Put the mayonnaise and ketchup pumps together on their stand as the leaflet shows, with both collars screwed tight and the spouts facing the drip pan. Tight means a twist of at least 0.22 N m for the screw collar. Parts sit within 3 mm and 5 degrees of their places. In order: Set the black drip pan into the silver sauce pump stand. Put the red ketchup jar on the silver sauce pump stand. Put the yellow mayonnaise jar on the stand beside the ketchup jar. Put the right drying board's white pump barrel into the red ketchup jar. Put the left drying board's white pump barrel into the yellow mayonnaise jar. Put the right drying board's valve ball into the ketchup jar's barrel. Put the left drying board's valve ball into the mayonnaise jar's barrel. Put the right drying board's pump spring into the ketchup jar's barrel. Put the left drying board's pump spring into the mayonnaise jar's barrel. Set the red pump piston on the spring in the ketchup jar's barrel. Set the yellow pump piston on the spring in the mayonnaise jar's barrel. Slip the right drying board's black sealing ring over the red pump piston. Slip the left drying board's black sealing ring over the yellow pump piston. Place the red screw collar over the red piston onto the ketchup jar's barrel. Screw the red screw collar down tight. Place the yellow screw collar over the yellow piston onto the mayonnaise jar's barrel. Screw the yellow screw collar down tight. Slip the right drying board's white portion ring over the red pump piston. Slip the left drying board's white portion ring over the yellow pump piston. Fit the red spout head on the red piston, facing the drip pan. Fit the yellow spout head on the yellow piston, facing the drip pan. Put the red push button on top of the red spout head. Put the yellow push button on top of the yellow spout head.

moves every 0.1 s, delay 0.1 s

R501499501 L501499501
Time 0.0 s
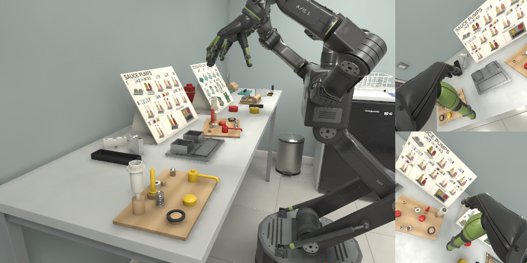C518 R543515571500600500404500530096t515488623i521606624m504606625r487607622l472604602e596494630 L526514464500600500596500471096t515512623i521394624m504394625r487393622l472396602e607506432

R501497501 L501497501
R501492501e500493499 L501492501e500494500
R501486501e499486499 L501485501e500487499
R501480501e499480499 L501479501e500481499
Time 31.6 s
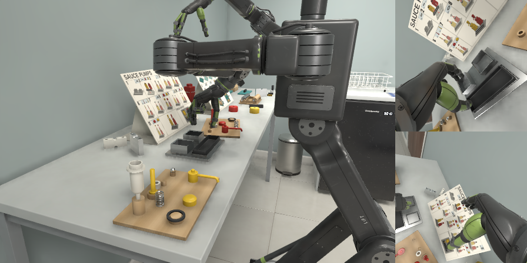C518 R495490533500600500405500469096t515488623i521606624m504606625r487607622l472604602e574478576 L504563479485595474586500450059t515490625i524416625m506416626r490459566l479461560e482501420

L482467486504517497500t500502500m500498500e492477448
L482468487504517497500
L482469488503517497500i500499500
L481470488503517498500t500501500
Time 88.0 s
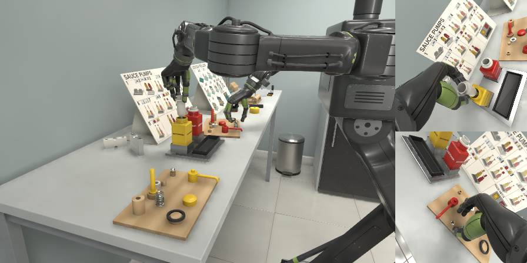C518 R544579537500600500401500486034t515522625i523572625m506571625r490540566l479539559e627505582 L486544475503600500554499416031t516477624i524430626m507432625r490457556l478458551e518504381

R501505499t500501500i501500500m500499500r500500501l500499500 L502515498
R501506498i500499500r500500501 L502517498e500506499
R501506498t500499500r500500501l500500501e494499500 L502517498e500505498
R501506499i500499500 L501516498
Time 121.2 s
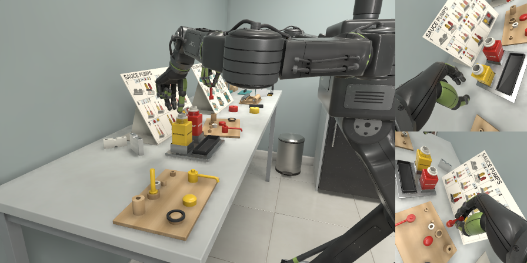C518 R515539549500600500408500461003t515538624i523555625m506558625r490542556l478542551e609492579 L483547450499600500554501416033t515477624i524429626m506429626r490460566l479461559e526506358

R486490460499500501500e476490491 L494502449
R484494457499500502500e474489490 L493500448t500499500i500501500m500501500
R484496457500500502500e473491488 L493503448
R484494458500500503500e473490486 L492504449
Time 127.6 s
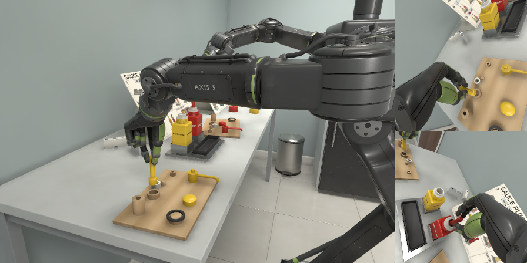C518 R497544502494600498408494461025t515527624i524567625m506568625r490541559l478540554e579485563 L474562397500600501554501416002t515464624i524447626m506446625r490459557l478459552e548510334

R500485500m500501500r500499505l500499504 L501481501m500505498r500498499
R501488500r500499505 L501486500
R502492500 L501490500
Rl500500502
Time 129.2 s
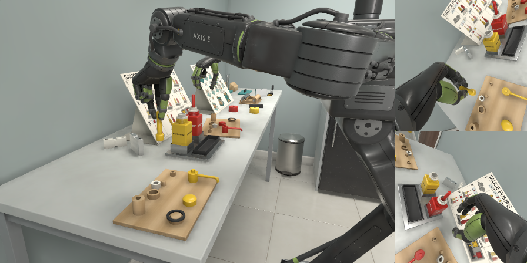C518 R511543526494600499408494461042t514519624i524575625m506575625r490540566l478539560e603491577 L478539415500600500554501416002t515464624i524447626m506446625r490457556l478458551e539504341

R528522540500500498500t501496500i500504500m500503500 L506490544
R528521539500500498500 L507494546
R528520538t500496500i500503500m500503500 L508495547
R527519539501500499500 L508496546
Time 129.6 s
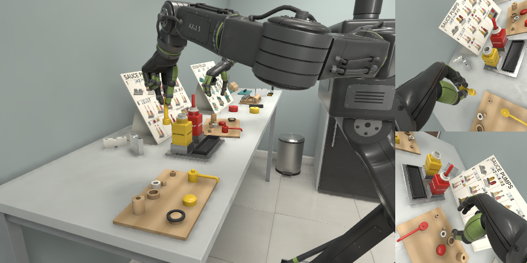C518 R523552543497600499408497461049t515515624i524579625m506579625r490540566l478539560e619498581 L480535435500600500554500416002t515464624i524447626m506446625r490457556l478458551e530503352

R527520540501500498500t500496500i500503500m500504500 L508496545501500499500e481494532
R527521539e527508501 L508497546e482493535
R526523537500500498500 L507498546e483494536
R522525533 L507497544
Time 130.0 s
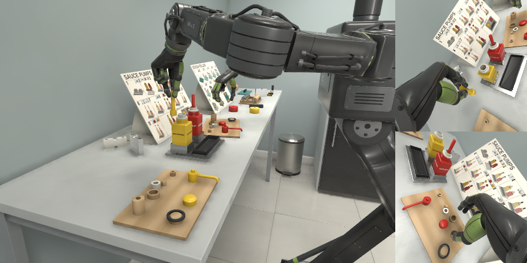C518 R535561560499600500408499461056t515511624i524582625m506583625r490540566l478539560e632502582 L483534455501600501554500416002t515464624i524447626m506446625r490457556l478458551e522500367

R520530527 L507499538
R516527519 L508501532
R511524511501500500500 L508504526
R505518503 L506506516
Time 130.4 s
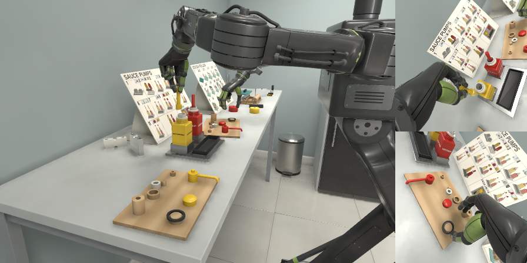C518 R542574571500600499408499461057t515511624i524582625m506583625r490540566l478539560e636505581 L486535472501600501554500416002t515464624i524447626m506446625r490457556l478458551e518499379

R502513499 L503507506
R501507498 L501504500
L501501499
hold
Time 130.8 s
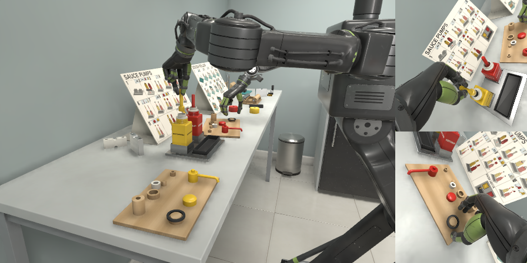C518 R543579572500600500408500461057t515511624i524582625m506583625r490540566l478539560e635506581 L487537475501600501554500416002t515464624i524447626m506446625r490457556l478458551e518500380

hold
hold
R500498498
R500498497 L500499497
R500498496
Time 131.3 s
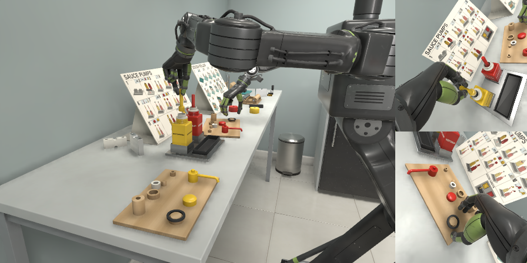C518 R543579572500600500408500461057t515511624i524582625m506583625r490540566l478539560e635506581 L487537475501600501554500416002t515464624i524447626m506446625r490457556l478458551e518500380

L501499497
hold
hold
R501502499 L501502499
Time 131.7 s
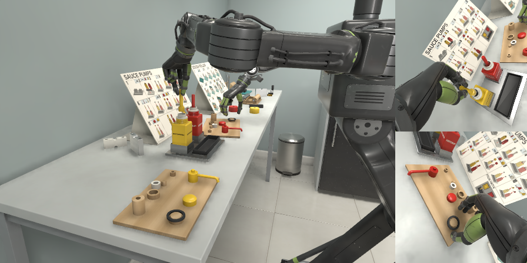C518 R543579571500600500408500461057t515511624i524582625m506583625r490540566l478539560e635506581 L487537474501600501554500416002t515464624i524447626m506446625r490457556l478458551e518500380

R501505499 L501504499
R501508499 L501505498
R500508499t500503500i500499500 L501505498
R500508499t500502500m500498500 L501505498
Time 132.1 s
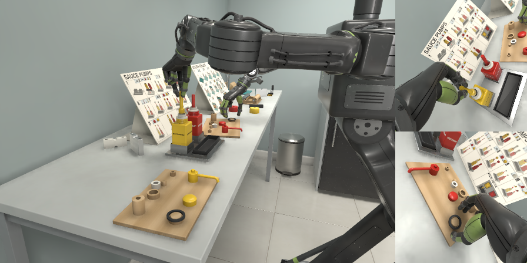C518 R543583571500600500408500461057t515511624i524582625m506583625r490540566l478539560e634506582 L487540474501600501554500416002t515464624i524447626m506446625r490457556l478458551e518502380

R501508499m500500501 L501504499
R501506499t500505500i499498500m500498500l501500499 L501504499m500506497
R501504499t500501500i499500500m501500500l501500500 L501504499
R501502499i500499500m500498499 L500502498
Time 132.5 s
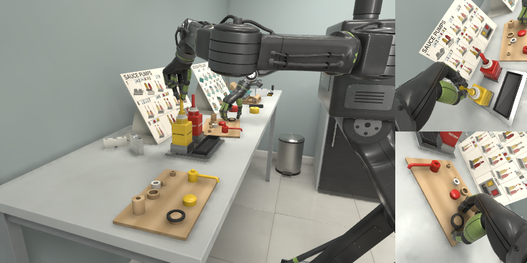C518 R543586571500600500408500461052t515514624i524581625m506582625r490540566l479539560e633507582 L487542475501600501554500416002t515464624i524447626m506446625r490457556l478458551e518503380

Rm500499500
hold
hold
Rt500502500i500499500m500499500 L501501499
R500499499t500507500i500496500m500497499r500500498l500500498 L501503499
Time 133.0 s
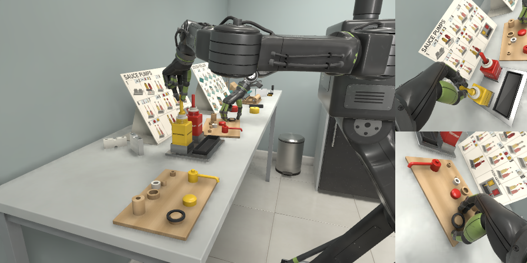C518 R543586571500600500408500461052t515514624i524580625m506580625r490540566l479539560e633507582 L487542474501600501554500416002t515464624i524447626m506446625r490457556l478458551e518503379

Rt500505500i500495500m500495500r500500501l499500500 L501504499
R501499499t500504500i500495500r500500501l499500500 L501505499
Rt500503500i500495500m500496500r500500501l500500501 L501506499t501491497i498505498
Ri500496500m500495500 L501505499
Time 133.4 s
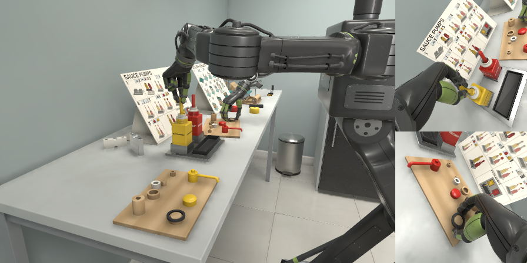C518 R543586572500600500408500461042t515519624i524575625m506576625r490540566l478539559e633507582 L487545475501600501554500416002t515464624i524447626m506446625r490457556l478458551e518504379

Rt500503500i500496500m500495500 L501504499
Rt500508500i500496500m500495500 L501503498e500498501
Rt500499500i500498500m500495500 L501502498
Rt500501500i500499500m500499500 L501502498
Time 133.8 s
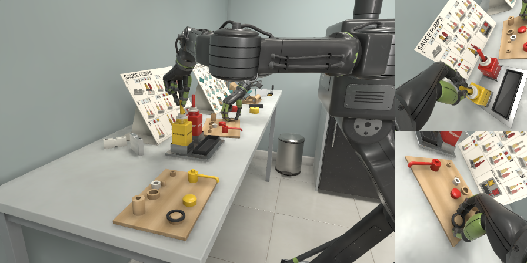C518 R543586572500600500408500461035t515521624i524572625m506571625r490540566l479539560e633507582 L487547475501600501554500416003t515464624i524447626m506446625r490457556l478458551e518504379

Rt500505499i499497499m500498499r500500498l500500499
Rt501511498i499496499m500497498r500500497l501500497
hold
Rt501510498i500495499m500496499r500500497
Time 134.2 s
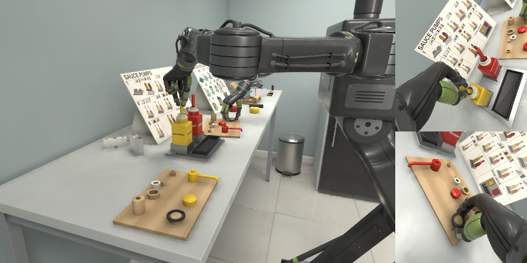C518 R543586572500600500408500461034t515522624i524571625m506571625r490540564l479539557e633507582 L487547475500600501554501416003t515464624i524447626m506446625r490457556l478458551e518504379

Rr500500497l500500498
R500498499l500500498 L501500498
R500497499r500500497l500500498 Lt500493498i499503499m500504498
R500495499r500500497l500501498 Lt500498499i500501499m500501499
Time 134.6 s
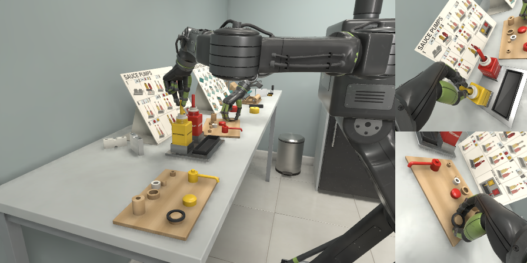C518 R543586572500600500408500461034t515522624i524571625m506571625r490540561l479539555e633507582 L487547475501600501554501416003t515465624i524447626m506446625r490457556l478458551e518504379

R501494499 L501499499t500501500i500499500m500499500
R501493499i499495499r500501497l500501498 Lt500503500i500497500m500497500
R501492498 Lt500501500i500499500m500499500
R501490498 L500497499t500503500i500498500m500497500
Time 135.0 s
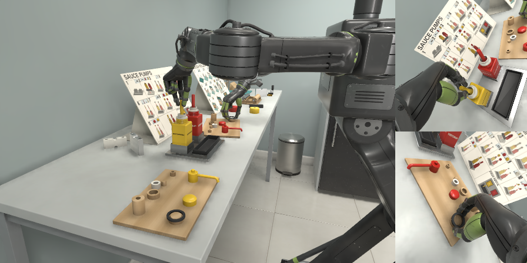C518 R543584572500600500408500461034t515522624i524571625m506571625r490540558l479540553e633506582 L487547475501600501554500416007t515467624i524445626m506444625r490457556l478458551e518504379

R501488498r500501499l500501499 L500495498t500509500i500488500m500489500r500501502l500501501
R500485499 L501491499t500512500i500485500m500486500r500504504l500502505
R500484500 L501487499t500507500r500501505l500501504
R500486499r499501499l500501499 L501484499r500501503l501502504
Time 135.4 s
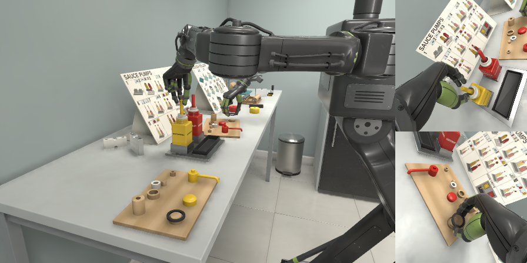C518 R543578572500600500408500461034t515522624i524571625m506571625r490541557l478541552e635506581 L487544475501600501554500416030t515477624i524431626m506432625r490460559l478460554e518503379

R500488498 L501483498i500499500r500499505l501501504
R500489498 L501486498l501501504
R501491499 L501491499
R501495499 L501495499r500500502
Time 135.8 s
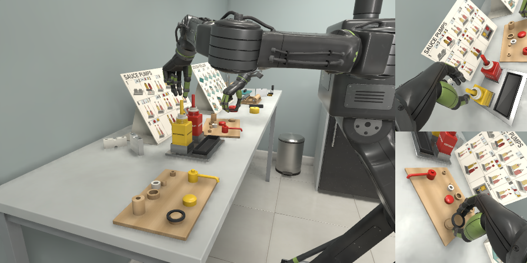C518 R543574572500600500408500461034t515522624i524571625m506571625r490542556l478542551e636505581 L487538475501600501554500416031t515476624i524430626m506430625r490459564l479461559e518501380

Ll500500501
Lr500501501
Lr500501501
R500498498 L501499498i500499500
R499494495 L500499493
R496488492 L499499486t500502500i500498500m500498500
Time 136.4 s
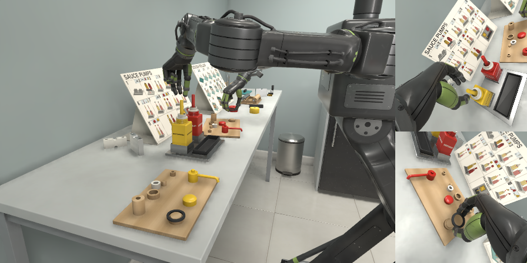C518 R542574571500600500408500461034t515522624i524571625m506571625r490542556l478542551e636505581 L487538474501600501554500416031t515476624i524430626m506430625r490460566l479461560e518501379

R493479486 L498498477
R490472481 L497497470t500503500i500498500m500497500
R487466475 L497499462
R483462472 L499503456t500503500i500497500m500498500e514502466
